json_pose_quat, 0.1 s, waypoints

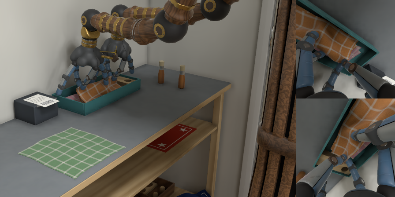R 796 -67 73, 17 -1 -99, 98 -4 17, 0, tips 0 -7 180, 116 0 177, 0 12 181, -116 0 177. L 768 122 79, 16 4 -99, -99 8 -15, 0, tips 0 -6 176, 116 0 177, 0 -22 174, -117 0 177. Base. Camera -531 1216 700, 61 -70 -37, -75 -67 3
{"right": {"position": [0.796, -0.067, 0.073], "rotation": [0.061, 0.718, 0.691, 0.059], "gripper": 0.000, "thumb": [0.000, -0.007, 0.180], "index": [0.116, 0.000, 0.177], "middle": [0.000, 0.012, 0.181], "ring": [-0.116, 0.000, 0.177]}, "left": {"position": [0.768, 0.122, 0.079], "rotation": [0.071, -0.678, 0.731, -0.038], "gripper": 0.000, "thumb": [0.000, -0.006, 0.176], "index": [0.116, 0.000, 0.177], "middle": [0.000, -0.022, 0.174], "ring": [-0.117, 0.000, 0.177]}, "base": [0.000, 0.000, 0.000]}

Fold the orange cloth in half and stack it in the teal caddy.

{"right": {"position": [0.811, -0.065, 0.071], "rotation": [0.047, 0.719, 0.692, 0.045], "thumb": [0.000, 0.028, 0.154], "middle": [0.000, -0.036, 0.140]}, "left": {"position": [0.781, 0.124, 0.078], "rotation": [0.059, -0.680, 0.730, -0.025], "thumb": [0.000, -0.031, 0.157], "middle": [0.000, 0.010, 0.152]}, "base": [0.000, 0.001, 0.000]}
